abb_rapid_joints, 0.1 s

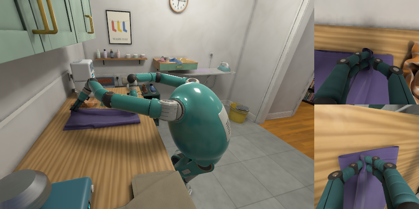R joints 116 34 -66 92 110 -83 -49, 406 106 921, -28 29 -91, -63 66 41, 1, tips 0 -16 145, 12 2 146, -12 2 146. L joints 114 47 -71 48 -128 84 -18, 779 332 934, 43 48 -76, 72 -70 -4, 0, tips 0 12 145, 12 -2 145, -12 -2 145. Torso joints 371. Base. Camera -177 846 1433, 42 -79 -44, -87 -48 3
T_ROB_R: MoveAbsJ [116.1,33.6,-65.7,92.2,110.4,-83.1,-48.8], vmax, fine, tool0;
T_ROB_R: g_MoveTo 1.4;
T_ROB_R: Set_thumb [0.0,-16.3,145.1];
T_ROB_R: Set_index [11.5,2.1,146.0];
T_ROB_R: Set_middle [-11.5,2.4,146.3];
T_ROB_L: MoveAbsJ [113.7,46.7,-71.4,48.2,-128.5,83.9,-17.7], vmax, fine, tool0;
T_ROB_L: g_MoveTo 0.0;
T_ROB_L: Set_thumb [0.0,11.9,144.5];
T_ROB_L: Set_index [11.5,-1.7,145.2];
T_ROB_L: Set_middle [-11.5,-1.7,144.8];
Set_torso [371.2];
Set_base [0.0,0.0,0.0];

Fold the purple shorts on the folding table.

T_ROB_R: MoveAbsJ [115.5,34.0,-65.4,92.6,110.5,-82.7,-49.2], vmax, fine, tool0;
T_ROB_R: g_MoveTo 0.0;
T_ROB_R: Set_thumb [0.0,9.5,131.8];
T_ROB_R: Set_index [11.5,-16.1,136.0];
T_ROB_R: Set_middle [-11.5,-17.1,135.6];
T_ROB_L: MoveAbsJ [113.3,45.9,-71.8,47.5,-129.2,83.0,-17.2], vmax, fine, tool0;
T_ROB_L: Set_thumb [0.0,-11.9,131.7];
T_ROB_L: Set_index [11.5,15.2,136.1];
T_ROB_L: Set_middle [-11.5,14.2,136.4];
Set_base [-0.1,0.1,0.0];
